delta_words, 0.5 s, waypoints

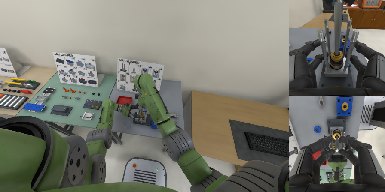R -1 630 357, 0 100 0, -14 0 -99, 15, tips 18 -17 146, 18 14 145, -18 14 145, -18 -13 145. L -20 730 360, 96 26 -14, -14 0 -99, 74, tips 18 45 147, 18 -45 147, -18 -30 147, -18 29 147. Base. Camera 827, 0 81 59, 100 0 0

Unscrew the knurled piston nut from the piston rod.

R left 1 down 10 ccw 1 open 8t500498501i500506502m500506502r500494502 L open 1t500500500i500500500m500500500r500501501 B500500500
